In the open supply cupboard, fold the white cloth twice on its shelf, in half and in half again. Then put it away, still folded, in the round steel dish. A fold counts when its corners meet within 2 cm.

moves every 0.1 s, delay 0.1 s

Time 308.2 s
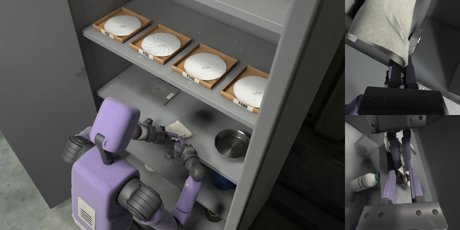C549 R506772454463513592533409526022e499798372 L506772457592537513534409522006e415778468

R499500499500500500497
hold
R499499499500500500497
hold
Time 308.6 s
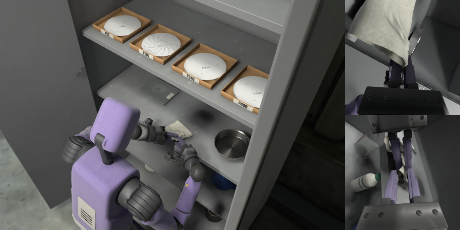C549 R506772454463513592533409526014e499798371 L506772457592537513534409522006e415778468

R499499500500500500497
hold
R500499499500500500497
hold
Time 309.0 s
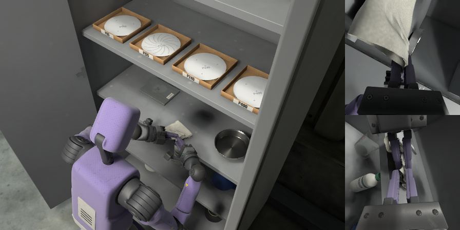C549 R506772454463513592533409526006e499798372 L506772457592537513534409522006e415778468

R499499499500500500497
hold
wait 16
R499499499 L500498499500500500508
L500497500
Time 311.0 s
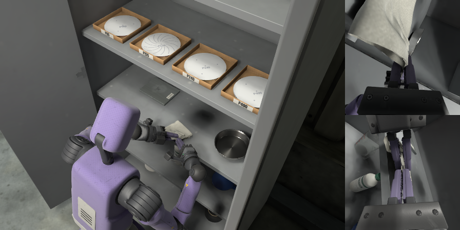C549 R506772454463513592533409526002e499798372 L506772457592537513534409522006e415778468

L500497500
hold
L500499499
R499499499
R498499499
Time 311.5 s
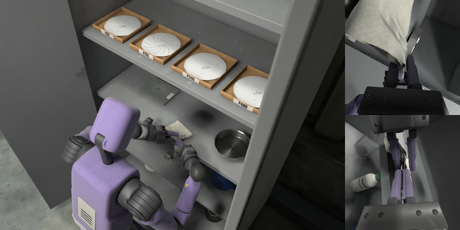C549 R506772454463513592533409526002e499798372 L506771457592538513534409522014e416778468

R497498499
R496498499
R495498499
R495497499
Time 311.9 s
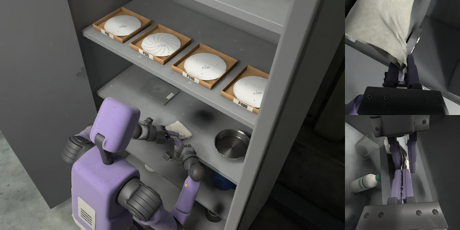C549 R505771454463513592533409526002e499798371 L506771457592538513534409522014e416778468

R495497499e497501505
R496498499
R497499499
hold
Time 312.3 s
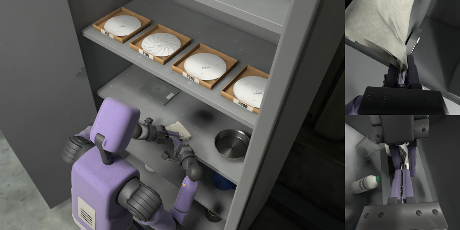C549 R503770454463513592533409526002e498799372 L506771457592538513534409522014e416778468

R499499499
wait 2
L499500499500500500497
L499501499500500500496
L499501499
hold
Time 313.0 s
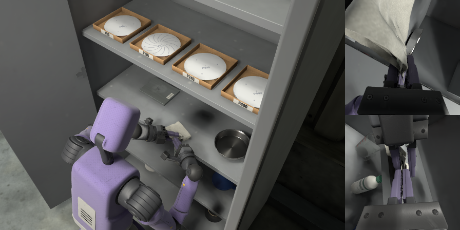C549 R503770453463513592533409526002e498799372 L506771457592538513534409522010e415778468

L499500499500500500497
hold
hold
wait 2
L499498499500500499496
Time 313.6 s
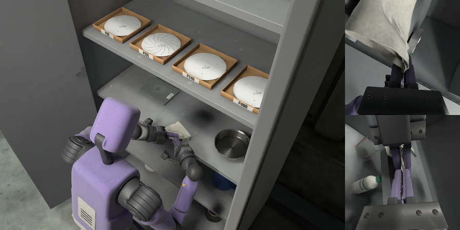C549 R503770454463513592533409526002e498799372 L506772457592538512535409522005e415778468

L499498499500500499497
L500499499500500500500
L500499499500500500509
hold
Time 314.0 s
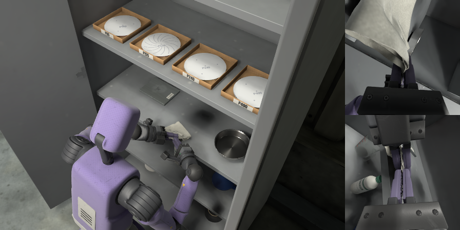C549 R503770454463513592533409526002e498799372 L506772457592537512534409522005e415778468

L499499499500500500509
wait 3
R499499498
hold
R498499498
R497498498
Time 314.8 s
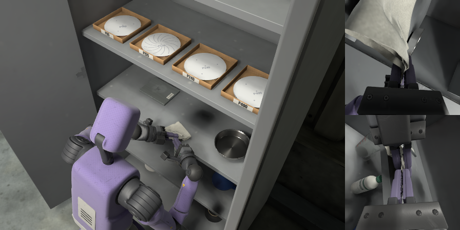C549 R503770453463513592533409526002e498799372 L506772457592537512534409522006e415778468

R497498498
R496498498
R496498498
R496498498
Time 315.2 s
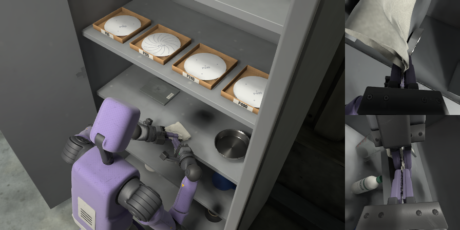C549 R502770453463513592533409526002e497799372 L506771457592537512534409522006e415778468

R496498498
R496498499
R497499499
hold
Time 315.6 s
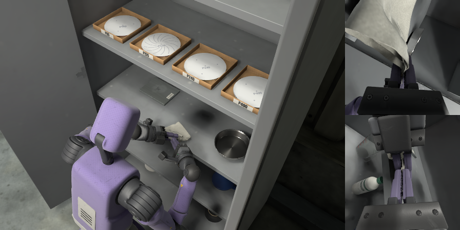C549 R501769453463513592533409526002e497799372 L506771457592537512534409522006e415778468

R498499499
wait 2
L501498500500500500510
L501497500500500500509
hold
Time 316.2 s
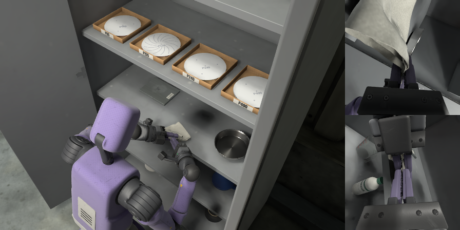C549 R501769453463513592533409526002e497799372 L506771457592537512534409522008e415778468

R499499500 L500498499
hold
hold
R499500500
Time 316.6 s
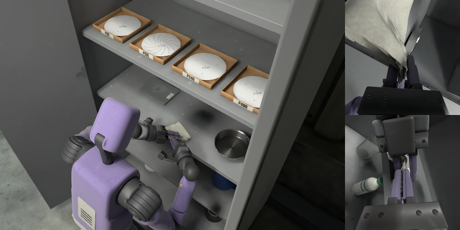C549 R500769453463513592533409526002e497799372 L506771457592537512534409522015e416778468

hold
R499500500
hold
R499499500
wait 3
R500500499500500500518
hold
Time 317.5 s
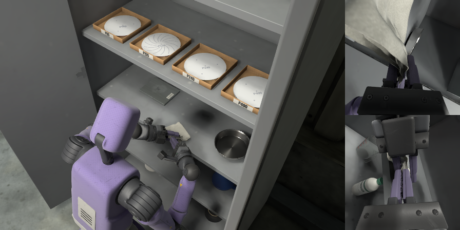C549 R500769453463513592533409526002e497799372 L506771457592537512534409522015e416778468

R499500498
hold
R499500499
hold
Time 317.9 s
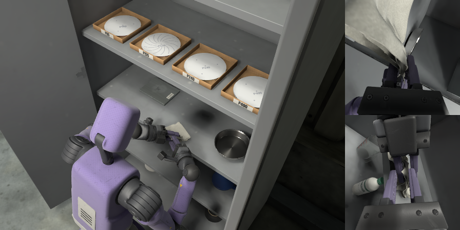C549 R500769453463513592533409526020e496799372 L506771457592537512534409522015e416778468

R500500498
hold
R501499496
R502499495
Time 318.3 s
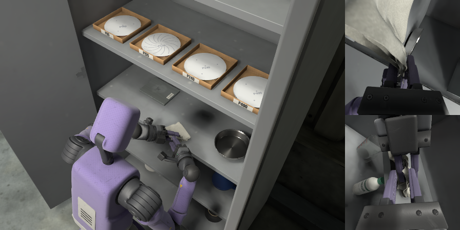C549 R500770452463513592533409526020e496799371 L506771457592537512534409522015e416778468

R503500494
R503500493
R502500495
hold
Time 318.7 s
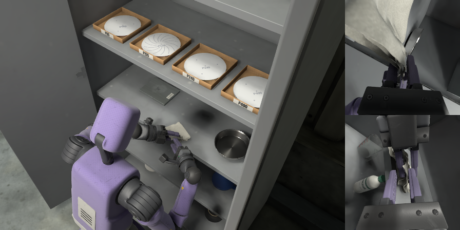C549 R502770450463513592533409526020e497799369 L506771457592537512534409522015e416778468

hold
hold
R499499498500500500528 L499500499500500500497
R499499497 L499500499500500500496
R500499497499499499500 L499500499
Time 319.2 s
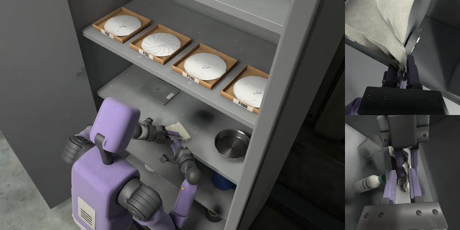C549 R502770449463513592533409526020e497799369 L506771457592537512534409522013e416778468

R500499497498498499500 L499501499500500500497
R500499497498498500500
R501499497498498500500 L499500499
R501499498498497499500 L499500499
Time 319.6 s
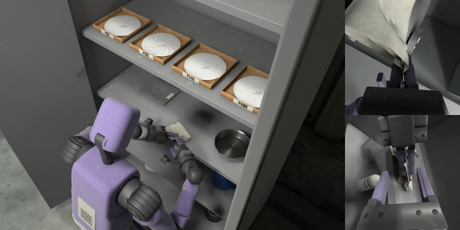C549 R502770448461516591532410529048e499799369 L506771457592537512534409522006e415778468

R501498498498497499500
R501498499497497499500
R502498500496496499500
R504497501496496499500 L500495501498499499500
